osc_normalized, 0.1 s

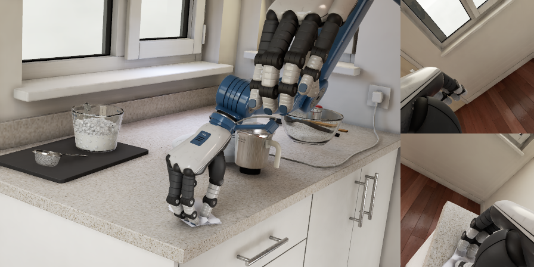R 576 -416 22, -5 1 -100, 97 -26 -5, 17, tips 22 47 176, 33 85 177, 9 85 177, -14 59 85, -31 57 77. L 827 -106 373, 0 0 -100, -100 0 0, 136, tips 21 15 175, 30 -148 177, 6 -149 178, -18 -150 173, -40 -147 146. Camera 1674 309 532, -81 -54 -24, -57 82 8

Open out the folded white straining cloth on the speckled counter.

[0.006, 0.009, 0.001, 0.003, -0.002, 0.114, 0.73, 0.001, -0.005, 0.006, 0.000, 0.000, 0.000, 0.000, 0.000, 0.000, 0.000, 0.001, 0.008, 0.000, 0.000, 0.000, 0.000, 0.000, 0.000, 0.000, 0.000, 0.000, -1.00, 0.000, 0.000, 0.000, 0.000, 0.000, 0.000, 0.000, 0.000, 0.000, 0.000, 0.000, 0.000, 0.000, 0.000, 0.000]
